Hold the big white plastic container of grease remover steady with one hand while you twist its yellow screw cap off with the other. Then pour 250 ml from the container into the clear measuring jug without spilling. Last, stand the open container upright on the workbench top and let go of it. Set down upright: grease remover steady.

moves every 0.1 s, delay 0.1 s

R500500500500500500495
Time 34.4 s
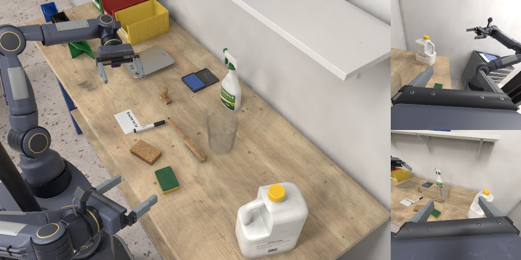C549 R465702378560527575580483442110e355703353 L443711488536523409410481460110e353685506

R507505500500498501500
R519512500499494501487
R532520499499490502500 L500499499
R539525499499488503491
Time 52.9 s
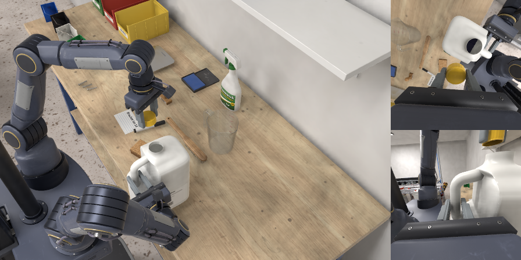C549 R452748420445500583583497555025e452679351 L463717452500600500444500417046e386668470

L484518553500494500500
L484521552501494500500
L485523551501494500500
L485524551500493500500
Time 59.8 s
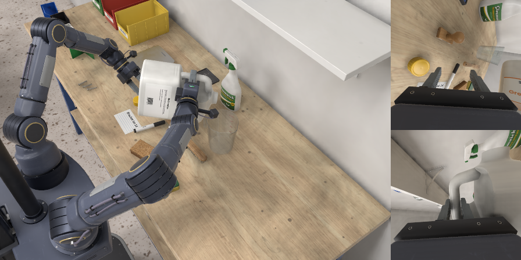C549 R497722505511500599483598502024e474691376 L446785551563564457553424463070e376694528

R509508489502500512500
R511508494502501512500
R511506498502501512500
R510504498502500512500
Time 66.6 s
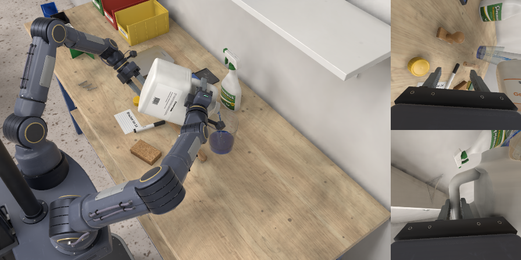C549 R505728501511500599459591505024e479697373 L446785551563565457553424463070e376694529

hold
hold
hold
hold
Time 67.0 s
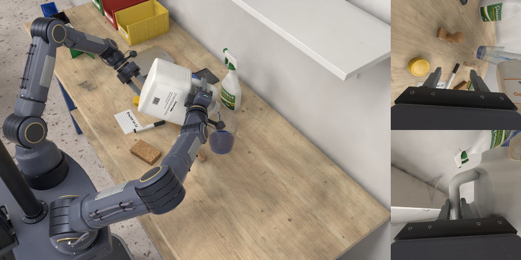C549 R505728501511500599459591505024e479697373 L446785551563565457553424463070e376694529

hold
hold
hold
R497497499500500501500
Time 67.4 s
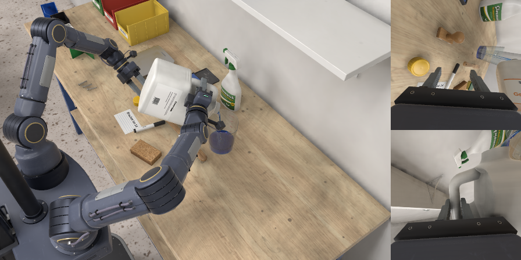C549 R505728501511500599459591505024e479697373 L446785551563565457553424463070e376694529

R489492499500500494500
R481487501499500487500
R477483502498500483500
R479485501498500484500
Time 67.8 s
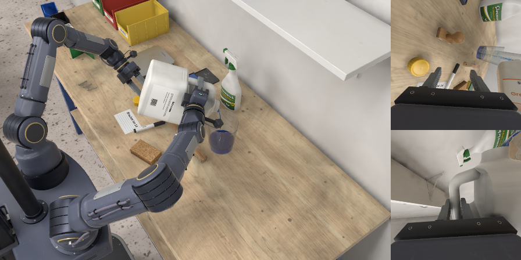C549 R500725502511500599472596504024e475692374 L446785551563565457553424463070e376694528

R486489500499500490500
hold
hold
hold
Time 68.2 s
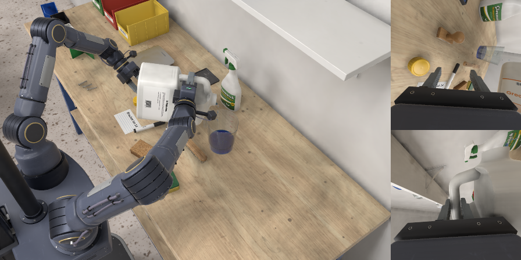C549 R496722502512500599486599501024e472689375 L446785551563564457553424463070e376694529

R499497499501500501500
hold
hold
hold
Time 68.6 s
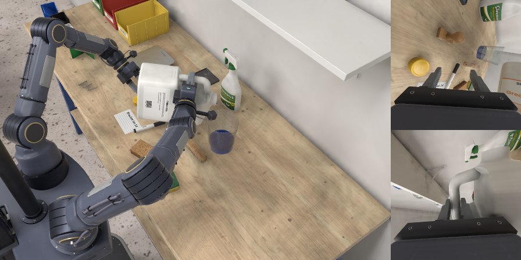C549 R496722502511500599486599502024e472689375 L446785551563564457553424463070e376694529

hold
hold
hold
hold
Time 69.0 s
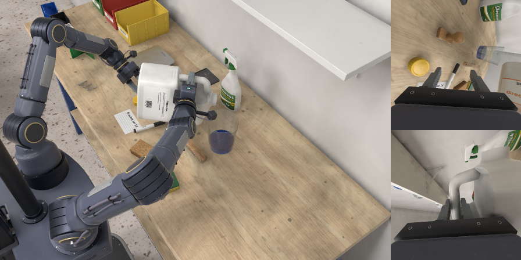C549 R496722502511500599486599502024e472689375 L446785551563564457553424463070e376694529

hold
hold
hold
hold
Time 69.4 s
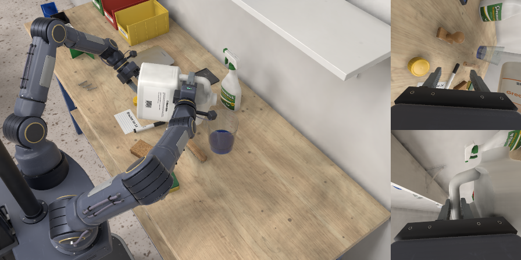C549 R496722502511500599486599502024e472689375 L446785551563564457553424463070e376694529

hold
hold
hold
R494498500500501497500
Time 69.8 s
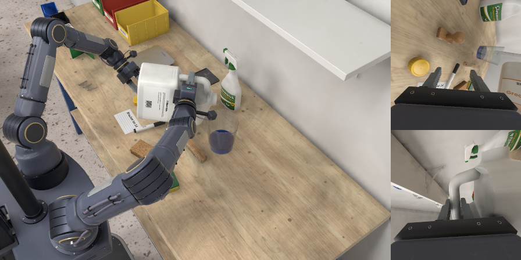C549 R496722502511500599486599502024e472689375 L446785551563564457553424463070e376694529

R489499502500503491500
R484500504500504487500
R483502504500504486500
R484502503500504485500
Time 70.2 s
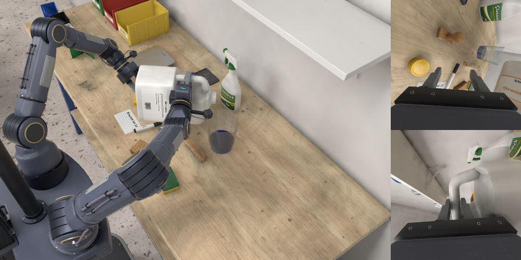C549 R492723504516498599502600502024e468684380 L446785551563565457553424463070e376694529

R486502502500504484500
R488499497500502484500
R489498491500501484500
R493496480500499483500
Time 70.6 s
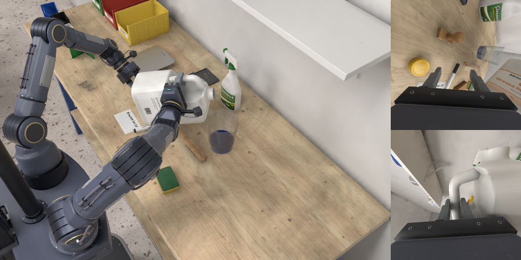C549 R487724504520493598529596501024e465681383 L446785551563564457553424464070e376694529

R497497472500498483500
R503499464500498482500
R506502459501498482500
R510505455501498481500
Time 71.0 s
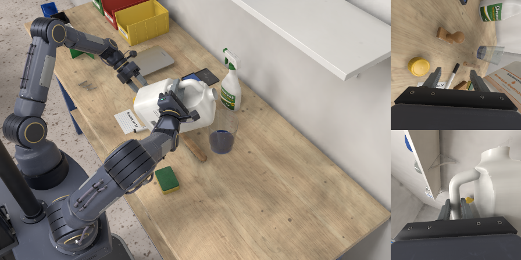C549 R487724492515490598553585501024e461679376 L446785551563564457553424463070e376694529

R513509452500498481500
R515511450500498480500
R515514450500498480500
R517517450500498480500
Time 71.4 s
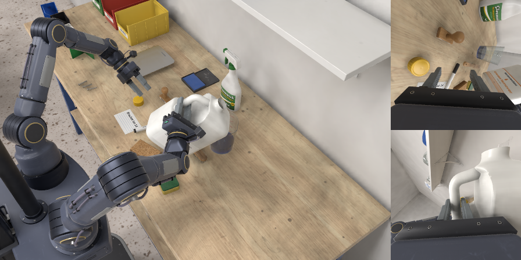C549 R492729473509487599575567502024e460679367 L446785551563564457553424463070e376694529

R517520452500498481500
R517523454500498480500
R517525456500498480500
R515527461500498479500
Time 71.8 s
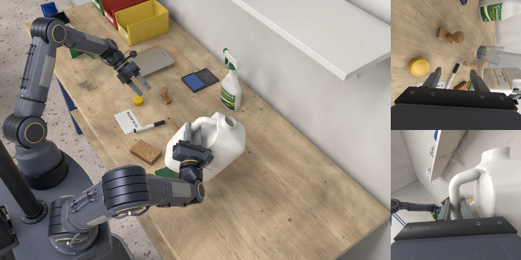C549 R499738454503487599590544503024e464684362 L446785551563565457553424463070e376694529

R513528466500499480500
R511530473500499480500
R508529480499498481500
R505526488500498483500
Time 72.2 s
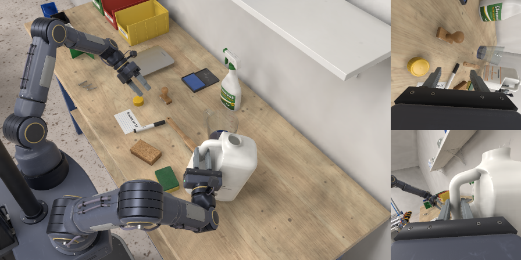C549 R505751441497487599598518505024e472693360 L446785551563565457553424463070e376694529

R502520494500499487500
R499516498500500491500
R499514499500500494500
R498512499
